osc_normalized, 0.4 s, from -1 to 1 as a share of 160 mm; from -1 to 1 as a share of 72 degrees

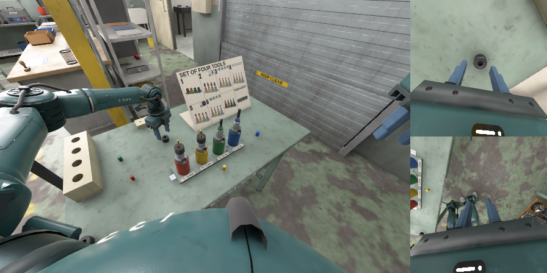R 393 -323 1104, 0 -1 -100, -12 -99 1, 31. L 545 313 834, 0 0 -100, 97 -26 0, 52. Base. Head 12 46. Camera 108 17 1316, 68 14 -72, 21 -98 0

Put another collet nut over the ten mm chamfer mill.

[0.000, 0.000, 0.000, 0.000, 0.000, 0.000, 0.44, 0.003, 0.004, -0.019, -0.001, 0.002, 0.012, 0.05, 0.000, 0.000, 0.000, 0.000, 0.000]
